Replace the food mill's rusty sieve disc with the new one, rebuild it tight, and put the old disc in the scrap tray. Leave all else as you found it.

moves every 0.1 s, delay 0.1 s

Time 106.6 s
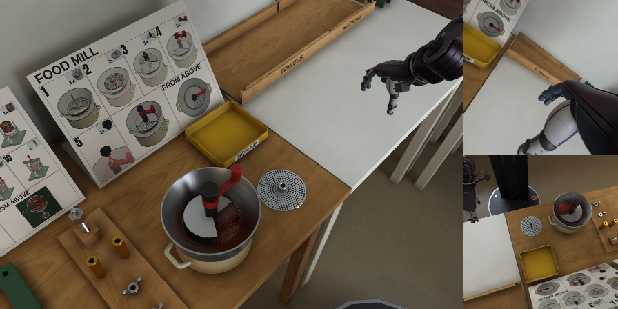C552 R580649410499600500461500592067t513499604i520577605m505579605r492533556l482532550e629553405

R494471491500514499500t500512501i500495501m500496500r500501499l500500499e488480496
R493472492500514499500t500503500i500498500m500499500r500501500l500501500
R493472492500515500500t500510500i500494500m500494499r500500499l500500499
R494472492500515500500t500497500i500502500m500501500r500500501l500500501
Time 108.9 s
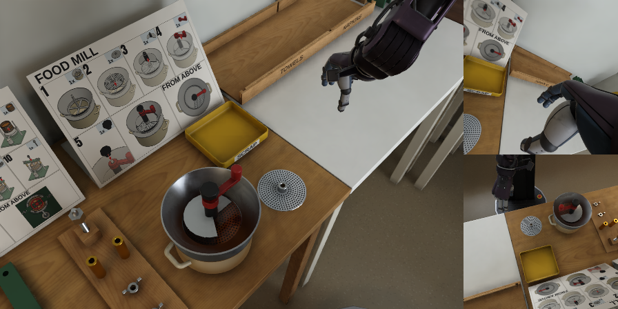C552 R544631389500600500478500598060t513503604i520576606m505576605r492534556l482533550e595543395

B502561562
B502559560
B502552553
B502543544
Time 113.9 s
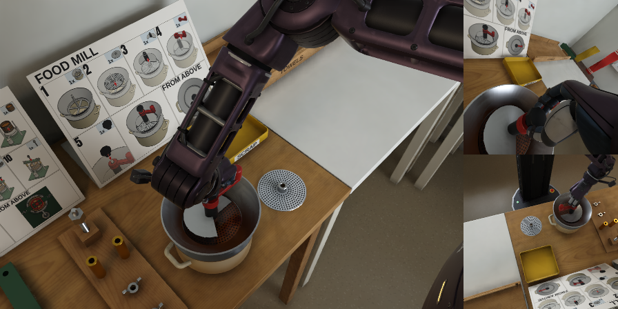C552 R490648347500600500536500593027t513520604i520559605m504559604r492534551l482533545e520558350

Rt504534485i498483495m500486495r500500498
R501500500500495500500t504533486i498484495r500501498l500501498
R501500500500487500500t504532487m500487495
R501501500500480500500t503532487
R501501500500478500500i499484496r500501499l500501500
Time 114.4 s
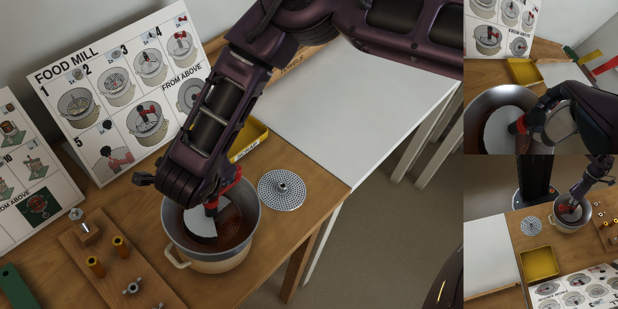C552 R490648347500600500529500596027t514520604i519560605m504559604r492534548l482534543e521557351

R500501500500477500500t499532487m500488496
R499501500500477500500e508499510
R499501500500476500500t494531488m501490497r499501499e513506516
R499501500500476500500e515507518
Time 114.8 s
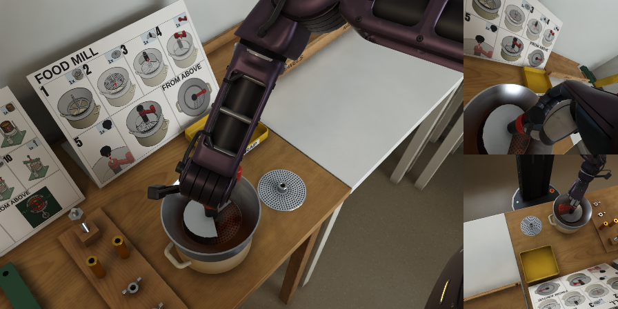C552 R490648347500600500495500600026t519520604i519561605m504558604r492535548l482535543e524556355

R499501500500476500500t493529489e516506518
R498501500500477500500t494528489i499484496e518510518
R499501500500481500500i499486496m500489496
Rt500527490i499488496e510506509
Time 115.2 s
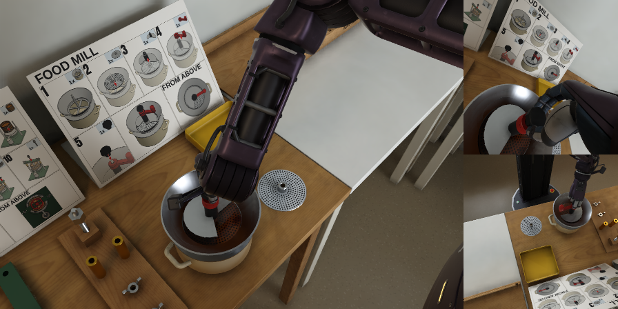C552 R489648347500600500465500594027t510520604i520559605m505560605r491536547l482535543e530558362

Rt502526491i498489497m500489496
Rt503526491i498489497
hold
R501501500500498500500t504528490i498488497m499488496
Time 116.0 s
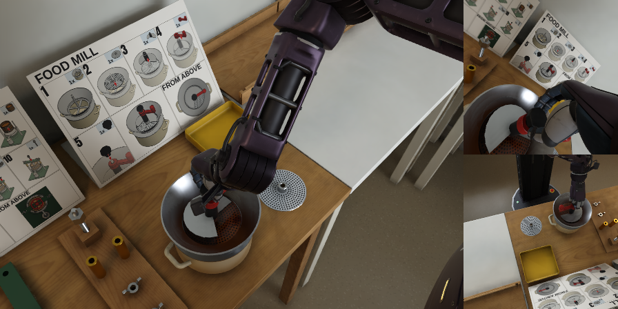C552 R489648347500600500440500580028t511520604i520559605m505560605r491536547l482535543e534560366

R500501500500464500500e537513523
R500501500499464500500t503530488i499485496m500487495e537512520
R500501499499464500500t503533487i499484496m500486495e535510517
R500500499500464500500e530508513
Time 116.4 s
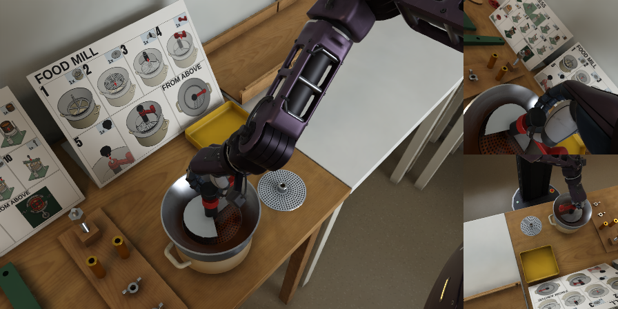C552 R488648347500600499407501536027t512520604i521559605m505560605r491536547l482535543e550564376

R500500499500464501500
R500500499499464501500t503531487i497485495e509491505
R499500499499464500500t503530489i497486496m499487496
R499501498500464500500t503529489
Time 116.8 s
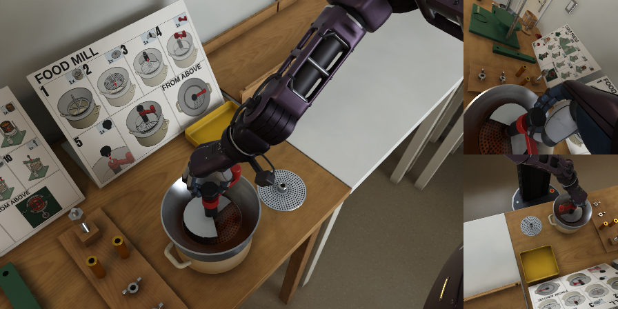C552 R488648347500600499401500488027t512520604i520560605m505560605r491536547l482535543e554561378

R499501498500464500500m500488495
R499500499500466500500t503528489i499486496
R498499499499474500500m500488496e479484489
R499500499500483500500e492497496
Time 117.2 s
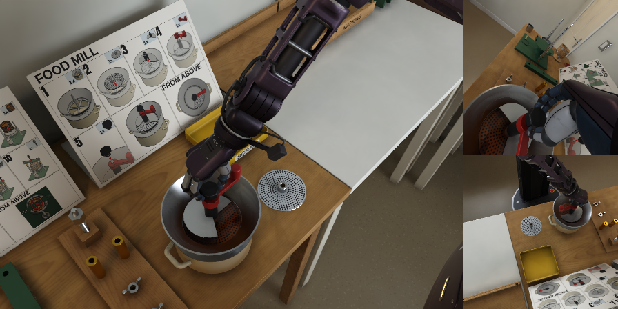C552 R488648346500600499416499446028t513519604i520559605m505559604r491536547l482535543e545552374

R500500499500488499500t503531488
R500500499500490499500
R500500498500490499500
R500500498500490500500t503529489
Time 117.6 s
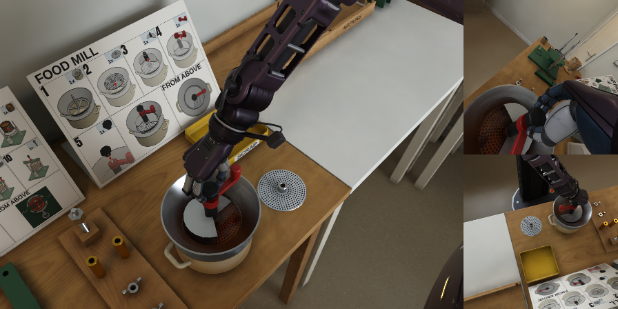C552 R488648346501600499425500434027t513520604i520559605m505560605r491536547l482535543e544552373

R500500498500491500500
hold
R500500498501498500500
hold
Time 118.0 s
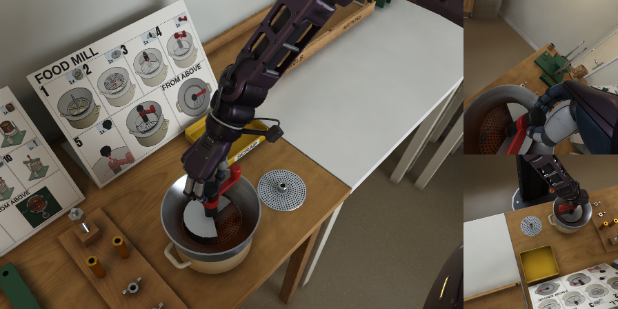C552 R488648346501600499431500428027t513520604i520559605m505560605r491536547l482535543e543552372

hold
R500500498500492500500e501506501
R500500498500484500500
R499500498500479500500
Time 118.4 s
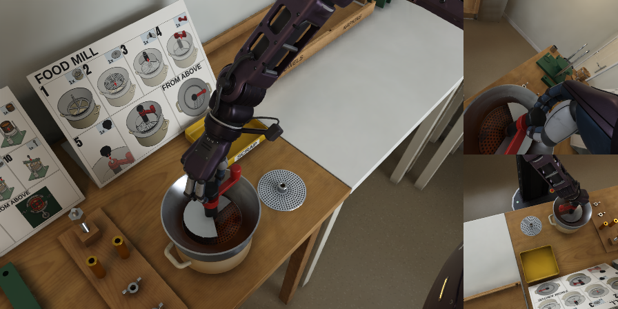C552 R488648346501600499439500421027t513520604i520560605m505560605r491536547l482535543e543554372

R499500498500478500500
R500500498500478500500
R500500498500478500500
R500500498500479500500e508528503
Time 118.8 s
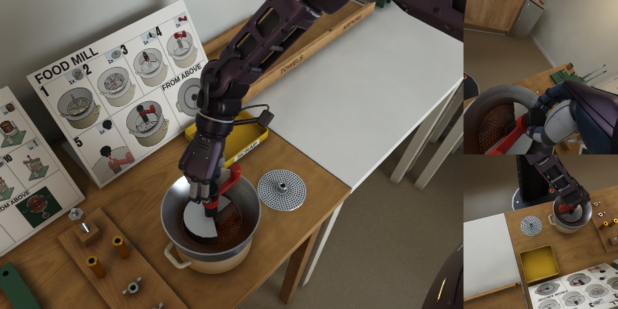C552 R488648346501600499465500406027t513520604i520559605m505560605r491536547l482535543e539556370

R500500498500479500500
R500501499500479500500
R500501498500478500500
R500500498500479500500
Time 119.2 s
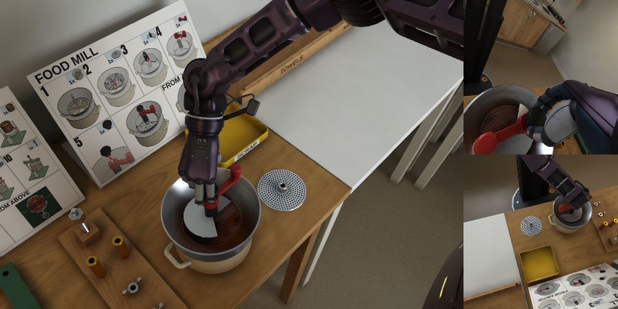C552 R488648346501600499494499400027t513520604i520559605m505559605r491536547l482535543e539564369

R500500498500479500500
R500500498500479500500
R500501498501479500500
R500501498501479500500
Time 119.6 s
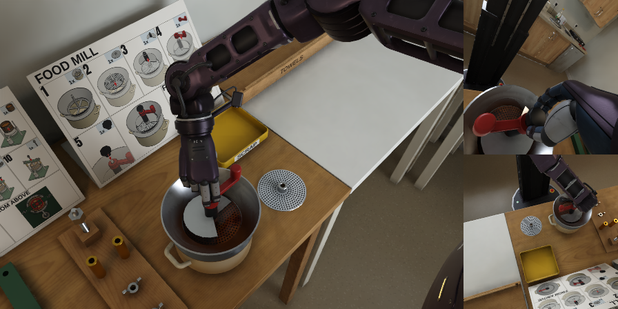C552 R488648346501600499522499403027t513520604i520559605m505559605r491536547l482535543e534567365

R500500498500480500500
R500500498500487499500
R500501498500494499500
hold
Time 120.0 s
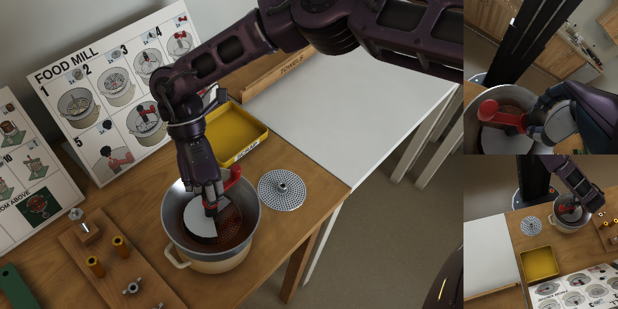C552 R489648346502600499540499409027t513520604i520559605m505559605r491536547l482535543e530568361

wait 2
Rt501516496i499493498m500494498
Rt500499500i500499500m500499500
Rt500498500i500502500m500502500
Rt500496500i500504500m500504500
R500500499t500490500i500510500m500510500r500500501l500500501
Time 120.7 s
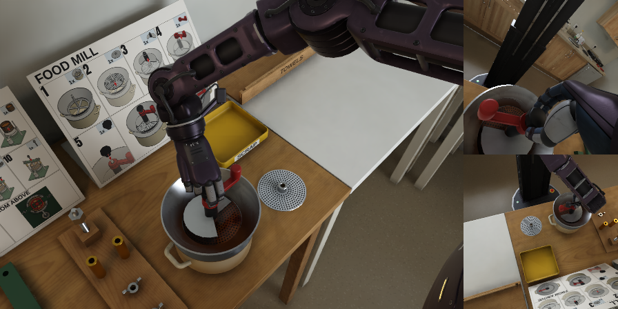C552 R489648345502600500541499409032t513517604i520561605m504561605r491536547l482535543e530569360

Ri500508500r501497503l500499503
Rt499495500i500504500m501504500r500498505
Rt499500500r500499503l501498503
Rr500500502l501499503
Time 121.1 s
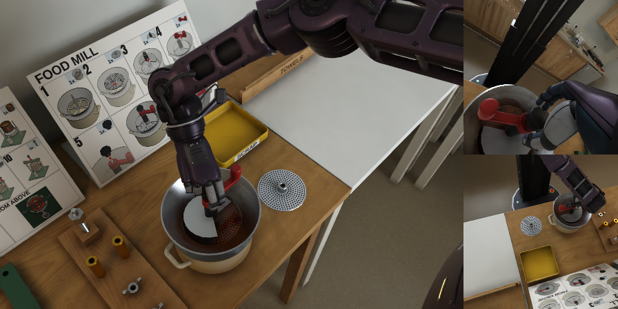C552 R489649345502600499541499409048t513508604i521569605m505569605r492533551l482534546e530568360

Rt500501500r500500502l501499502
hold
Ri499500500r500500502l500500502
Rr500500502
R501500498500504500500
R501500498501522500500r500500501
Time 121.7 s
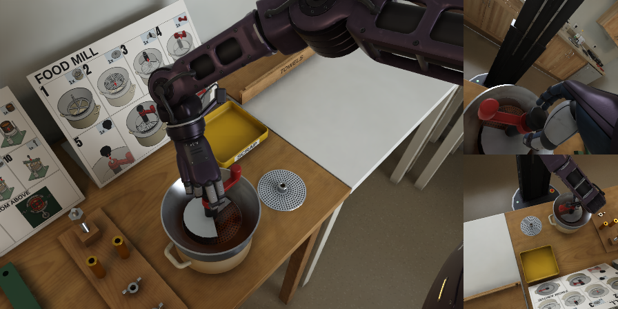C552 R489649345502600499539499408047t513510604i520569605m505569605r492533555l482533550e531568361

R501499499501542500500e533494529
R501498500501554501500
R501498500500557501500
R500499499500558501500
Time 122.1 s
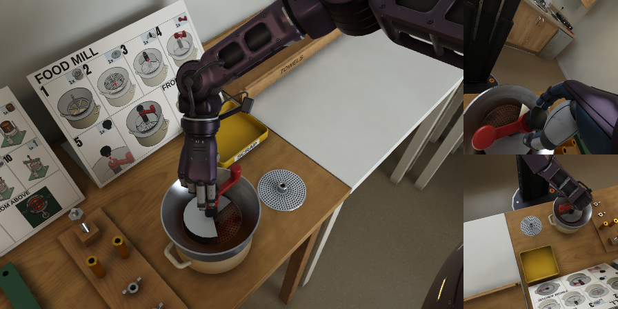C552 R488649346501600500476501403047t513510604i520569605m506569605r492533555l482533550e544565372

R499499498499555501500
R500499498499541501500
R500499498500526500500
R500499498500516500500
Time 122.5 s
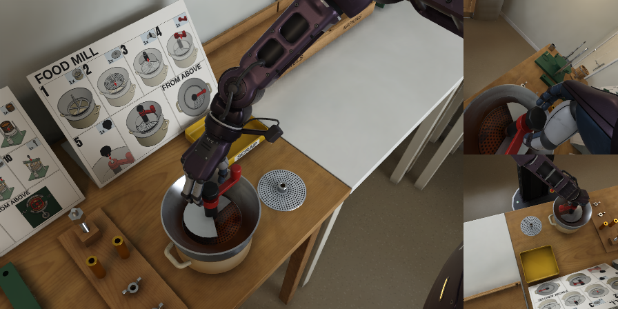C552 R488648346501600499427500432047t513510604i520569605m506569605r492533555l482533550e548557376

R500499498500513500500
R500500499500512500500
R500499499500512500500
R500499498500513500500
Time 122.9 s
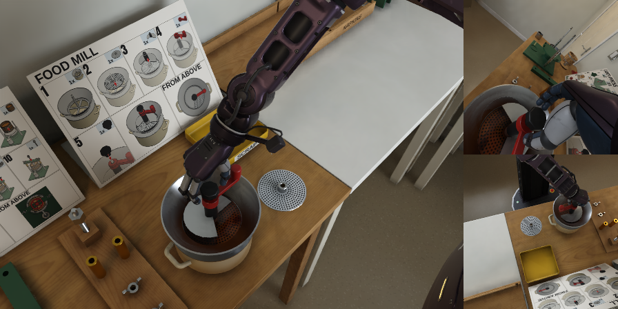C552 R488648346501600499417500444047t513510604i520569605m506569605r492533555l482533550e547554375

R499499498500513501500
R500499498501516501500e500496500
R500500498501531500500e504502502
R501501499500547499500e509514505
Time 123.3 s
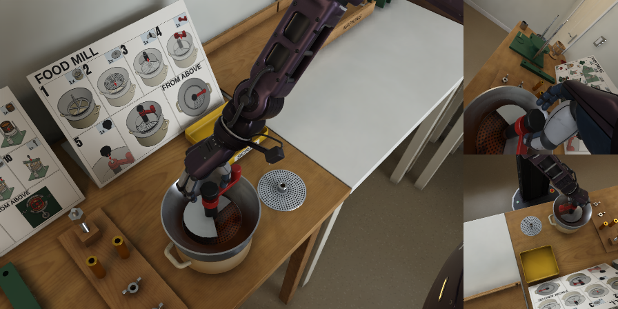C552 R487648346499600499407498463047t513510604i520569605m506569605r492533555l482533550e545551374

R502501499500556499500e515531507
R501500498500557499500e518548505
R502500499500558499500
R502500499500558499500e488535487
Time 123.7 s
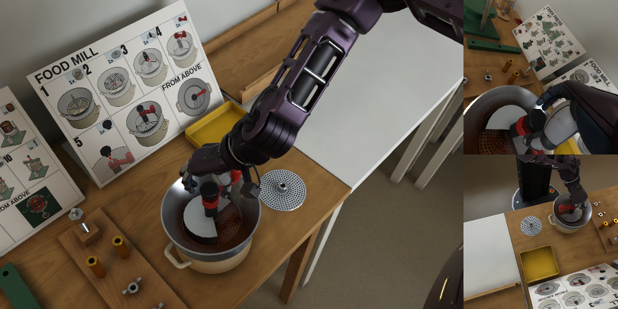C552 R488648347500600499406500535047t513510604i520569605m506569605r492533555l482533550e550562376

R500500498501558500500e470519479
R499501496501558500500e448488469
R498500498501558500500e438468460
R497497501502558501500e444465457
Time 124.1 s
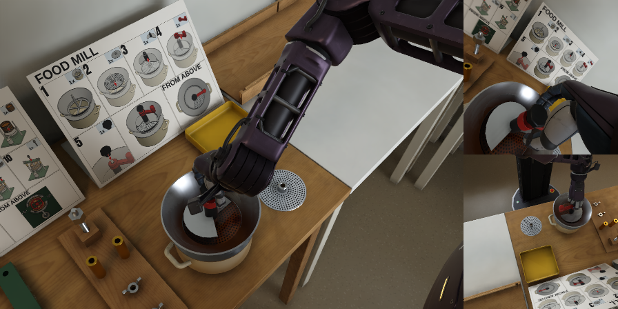C552 R490649347501600498468502595047t513510604i520569605m506569605r492533555l482533550e533565364

R498496500502558501500e458478459
R499497499502553500500e470490466
R498498499501534500500
R498499499
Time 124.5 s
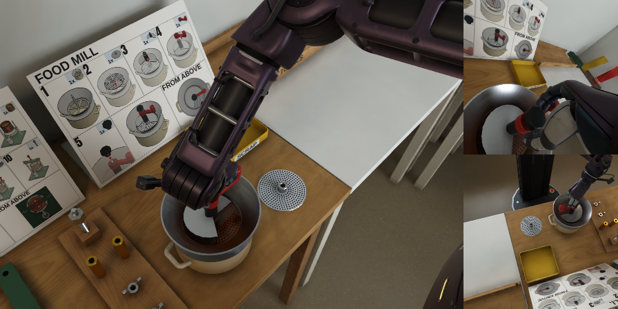C552 R490648347501600500533499594047t513510604i520569605m506569605r492533555l482533550e521559352

R499499500500503501500e498496497
R500500499e498497497
Re499500499
hold
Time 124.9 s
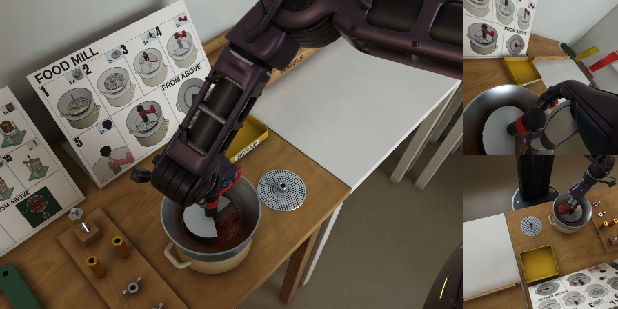C552 R490648347500600500536500593047t513510604i520569605m506569605r492533555l482533550e521559351

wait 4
R501500499
hold
hold
Rt500501500i500499500m500499500
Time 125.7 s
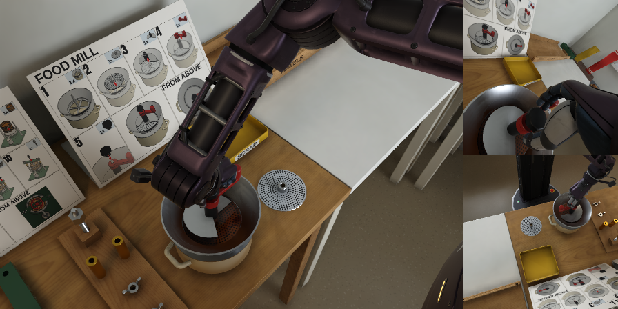C552 R490648347500600500536500593047t513510604i520569605m506569605r492533555l482533550e521559351

Rt500512500i500488500m500488500
hold
Rt500508500i500492500m500493500
Rt501512498i500496499m500496499r500500499l500500499
Rt503527491i499488497m499489496r500500498l501500498
Rt505540481i498481493m499482491r500500497
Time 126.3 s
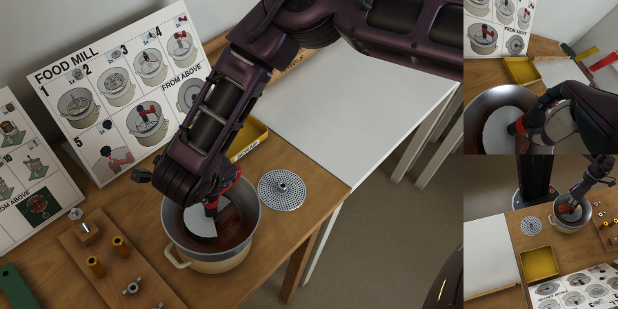C552 R490648347500600500536500593030t513518605i520560605m506560605r492533555l482533549e521559351

Rt505538482m499482492l501500498
R501499500t505539481i497477492m499479491r500500498l501500498
Rr500500498
Rt505537482i497479493m500481492r500500498l500500498
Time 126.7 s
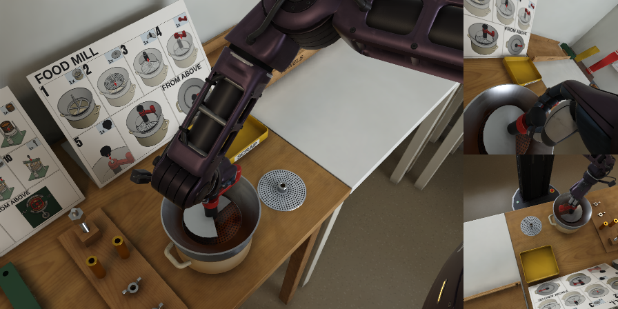C552 R490648347500600500536500593027t512520604i521560605m504559605r492533552l483533547e521559351

Rt504535485i497481494m501484493r500500498l500500498
R501499500500497500500t504530488i498484495m502486495r500500498
R501499500500484500500t503528490i498485496m501487496r500501498l500501498
R500499500501471500500t503527491i498486497m501488496
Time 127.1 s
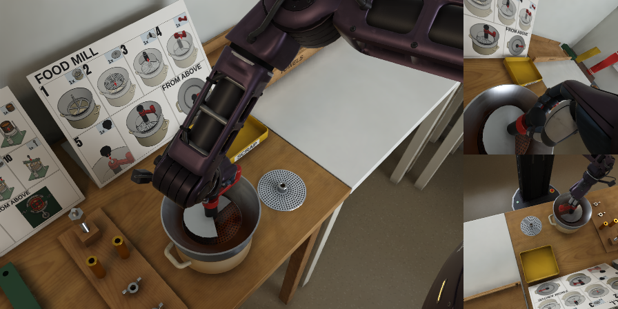C552 R490648347500600500532500595027t513519604i520559605m505558605r492533549l482533545e521559352

R500499500500464500500t502526492i498487497m500489496
R500499500500462500500t502524492r500501499l500501499e511494514
R500499499500461500500t502523493i498488497m500490497e520504523
R500499499500462500500t502522494i498489497m500491497e526509528
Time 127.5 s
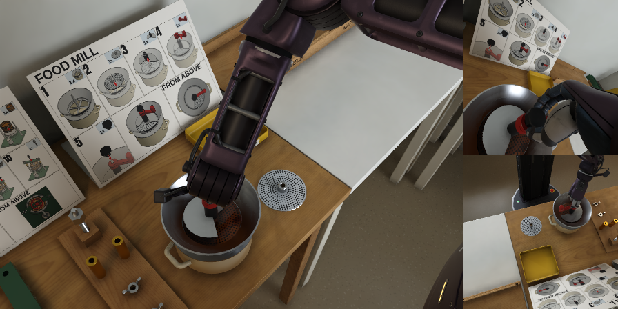C552 R489648347500600500478500598028t513519604i520559606m505559605r492535548l482534543e526556358

R500500499500462500500r499501499l500501500e529511528
R500499499500462500500t501523493m500490496
R500500499499462500500t501524492i498488496e529504523
R500500498499462500500t501526491i498487496m500489496r500501500e535509525
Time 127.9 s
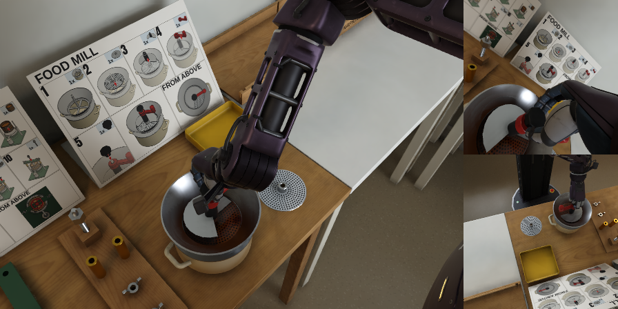C552 R489648347500600500432500573028t513518605i520559605m505558605r491536547l482535543e536558368

R500499498499462501500t502530489i498485495m500487495e538512524
R500499498500462501500t503534487i498482495m500484494e536511520
R500499498500462501500t503535485i498481494m500484493e534508517
R500499499500462500500i498482494
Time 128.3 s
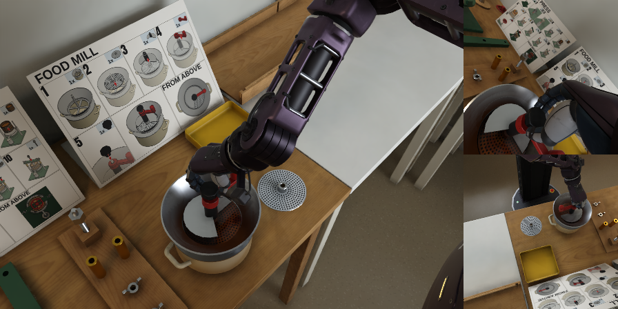C552 R488648347500600500405500530028t512519604i520559605m506559605r491536547l482535543e550562376

R500499499499462500500t503533487i498483495m499485494
R500499499499462500500t503530488i498484495m499486494
R500499499500462500500t503528490i498485496m499487495
R501499499500464500500t503526491i497486496m500488495
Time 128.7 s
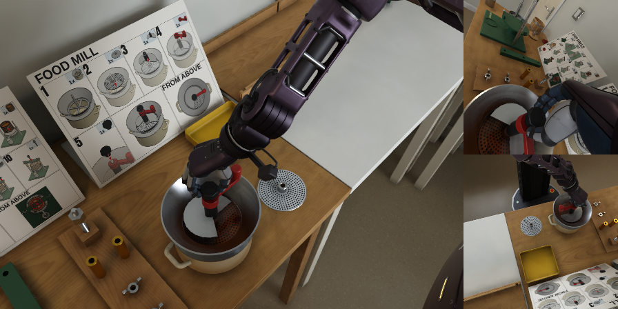C552 R488648347500600499401500484027t512519604i521559605m505559605r491536547l482535543e552558377

R501498499500469500500t502525492i497487496m500489496
R500498498499473500500t502523492
R500498498500476500500t502523493e489496494
R501498498500473500500t502525492
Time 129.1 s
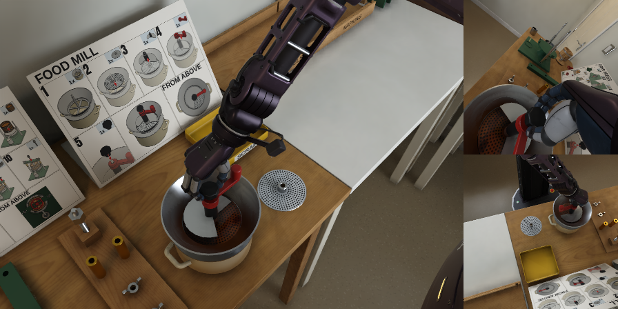C552 R488648347500600499416499445028t513519604i519560605m506559605r491536547l482535543e546552374

R501498498500467499500t502528490i499485496m499487495
R501498498500463500500t502528490i499484496
R501498498500462500500t502529490m500486495
R501498498500462500500i497483495
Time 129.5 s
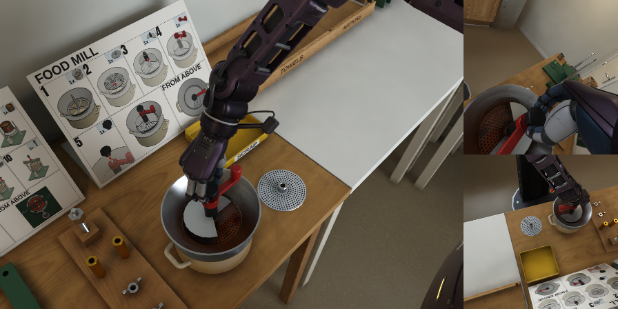C552 R488648346500600499455499411027t513520604i521560605m505559605r491536547l482535543e540554371

R501498498500462500500t502528490
R501499498500462500500t502526491i498484496e501537497
R501499498500463499500e501538495
R502499501501464499500t502527491i499488496m499490496
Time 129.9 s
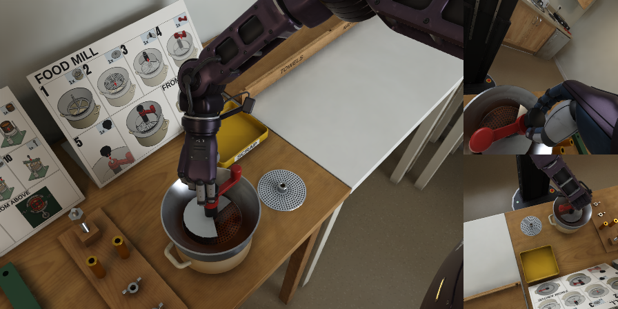C552 R488648346501600499506499400028t512519604i520559606m506559605r491536547l482535543e537565368

R501499499501463500500t503524492i498488496
R500498499500474500500t504522494m500489496
R501498499500488500500t504523493
Rt503525492i498486497m500488496
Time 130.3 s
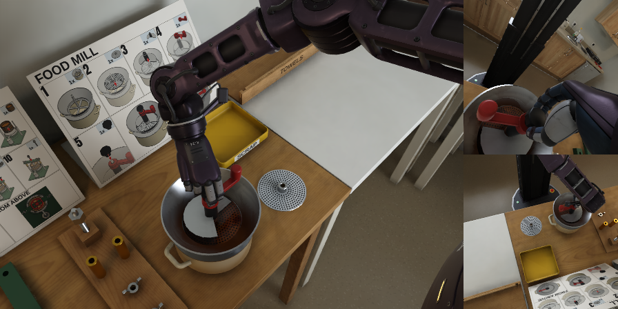C552 R489648345501600499540499408028t512519604i520560605m505559605r491536547l482535543e532568362

Rt503526491i498486496m500488495
Rt503527491i498485496m500487495
Rt502517496i499491498m500492497
Rt500503500i500499500m500499500
Rt500498500i500502500m500502500
Rt500497500i500504500m500504500
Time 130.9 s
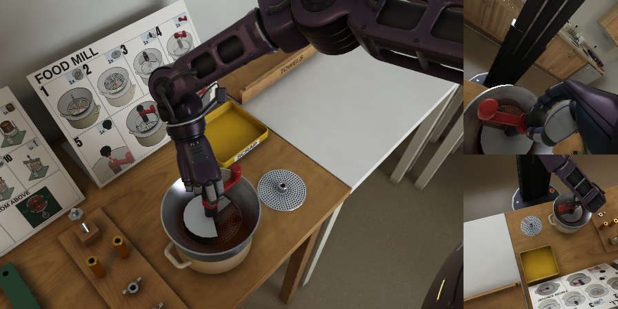C552 R489648345501600500541499409030t512518605i520560606m505560606r491536547l482535543e531568362

Rt501492500i500508500m500507500r500499501l500499501
Rt501491500i500508500m500510500r500500503l500500502
Rt500494500i500505500m500506500r500498505l500499503
Rt500499500m500502500r500499503
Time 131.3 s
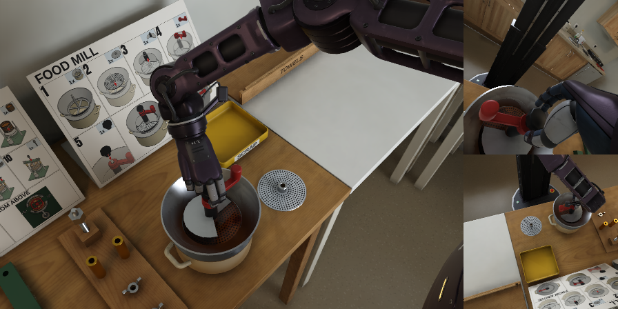C552 R489648346501600500540499409046t513510605i520568606m505569606r492536549l481535544e531568362

R500500498i499500500r500498503l501498504
Rr500499503
hold
Rr500500502l500500502
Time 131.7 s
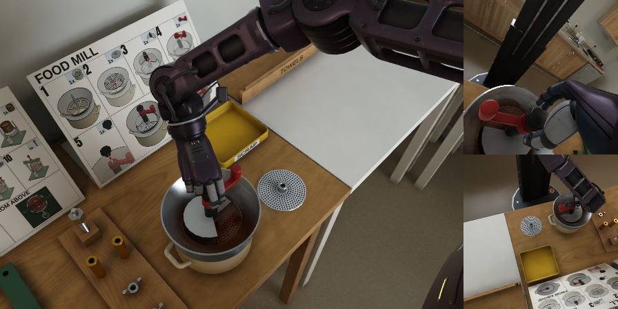C552 R489648346501600500540499409047t513510605i520569606m505569606r492533553l482533548e531568362

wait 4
R500499498
hold
hold
R500500498500521500500
R500500498500543500500
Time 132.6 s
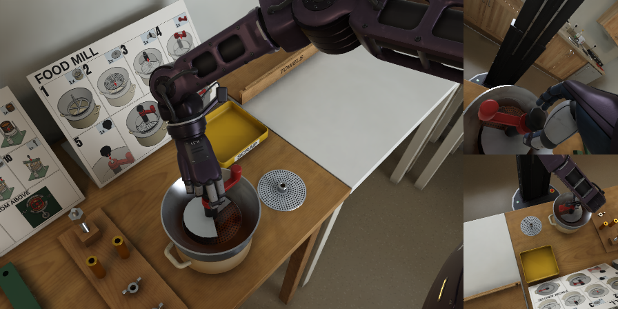C552 R489648345501600500538499408047t513510605i520569606m505569606r492533555l482533550e531568362

R501499500500556500500
R502499500500558500500
R501499499500558500500
R500499497500555500500
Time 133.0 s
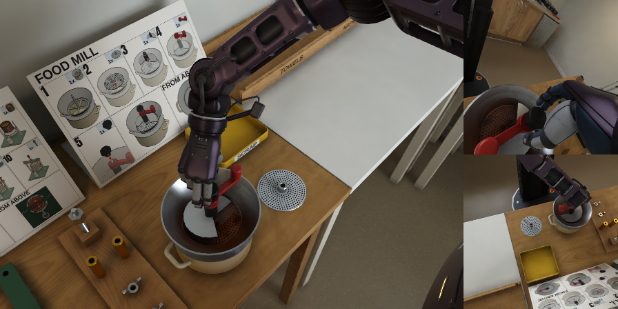C552 R488648346501600500466500406047t513510605i520569606m505569606r492533555l482533550e543563372

R500498498499541501500
R500498498500525501500
R500499499500515500500
R500500499500512500500
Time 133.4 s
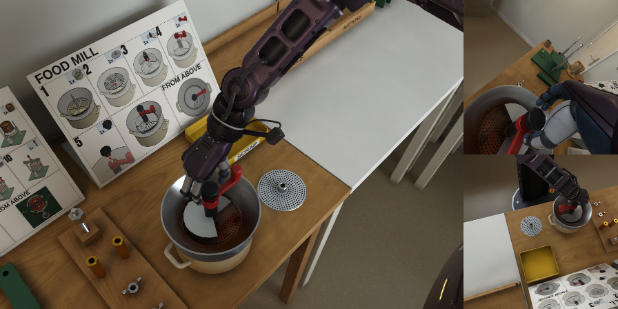C552 R488648346501600499425500433047t513510605i520569606m505569606r492533555l482533550e548556375

R500500499500512500500
R501500498500512500500
R500499498500512500500
R499499498500512501500
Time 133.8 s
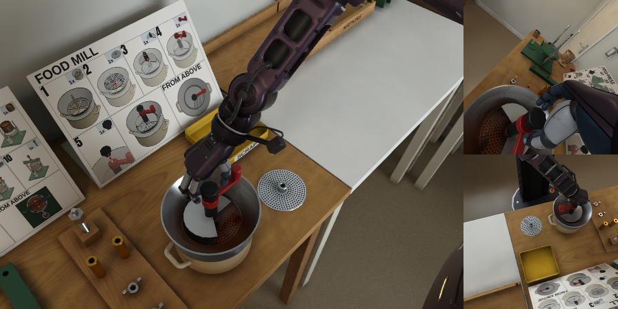C552 R488648346501600499415500447047t513510605i520569606m505569606r492533555l482533550e547553375

R499499498500512501500e500497500
R500500499501524500500e505502503
R500500499501541499500e510511506
R502501498500553499500e517529508
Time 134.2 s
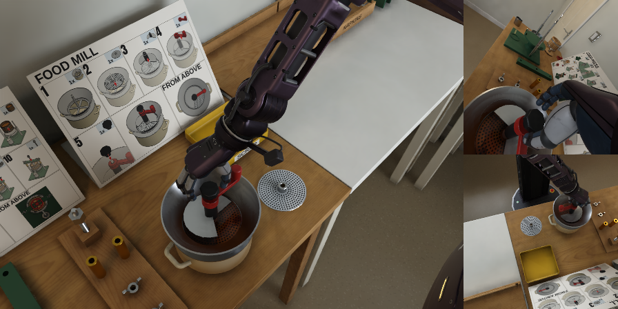C552 R487647347499600499404499472047t513510605i520569606m505569606r492533555l482533550e546551374

R501501498500557500500e519546506
R501500499500557499500
R501501499500558499500e488535488
R500501498501558500500e472520481
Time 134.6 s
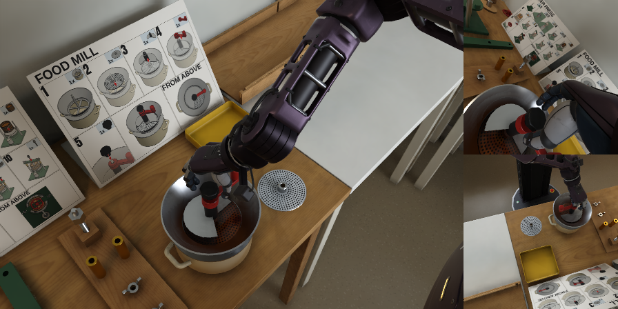C552 R489648347500600499411501546047t513510605i520569606m505569606r492533555l482533550e551565376

R499501497501558500500e456500473
R498500497501557501500e443477464
R498499499502558501500e442467458
R498498501502559501500e452473458
